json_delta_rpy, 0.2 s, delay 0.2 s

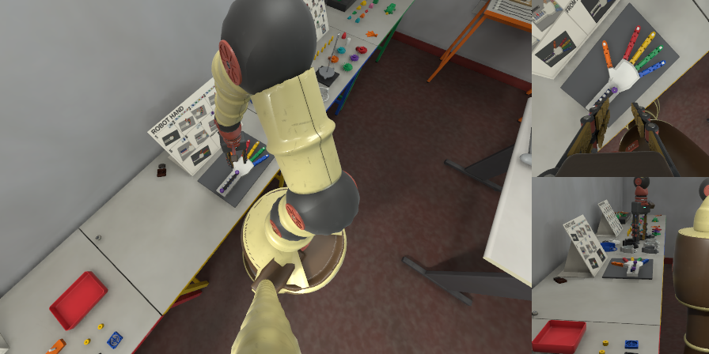R 377 -105 190, 1 0 -100, -64 -77 -1, 45. Camera 12 145 971, 26 -31 -91, -77 -64 0

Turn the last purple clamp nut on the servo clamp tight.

{"arm": {"position": {"x": 0.0, "y": -0.4, "z": 0.5}, "rotation": {"roll": -0.3, "pitch": 0.0, "yaw": 0.0}, "grip": 0.74}}
